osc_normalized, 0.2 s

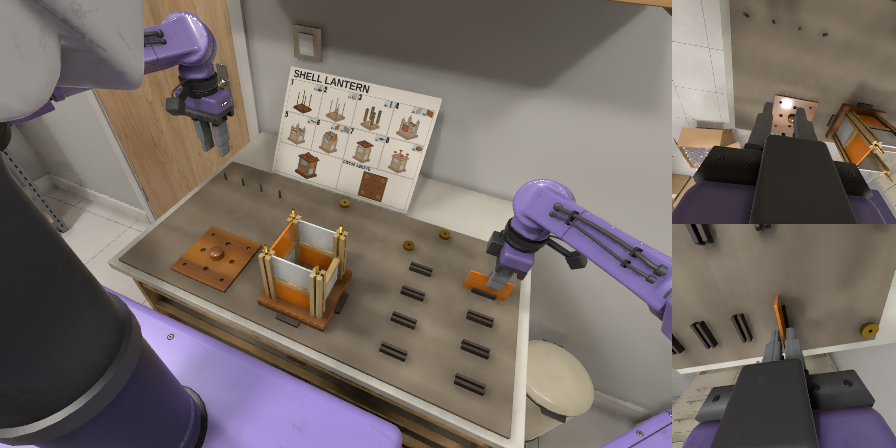R 549 -294 64, 0 0 -100, 100 -1 0, 9. L 521 342 216, 0 0 -100, 0 -100 0, 32. Base. Camera 39 -136 626, 65 26 -71, 40 -92 3

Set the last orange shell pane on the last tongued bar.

[0.002, 0.000, -0.004, 0.000, 0.000, 0.000, 1.00, 0.000, 0.000, 0.000, 0.000, 0.000, 0.000, 0.32, 0.000, 0.000, 0.000]
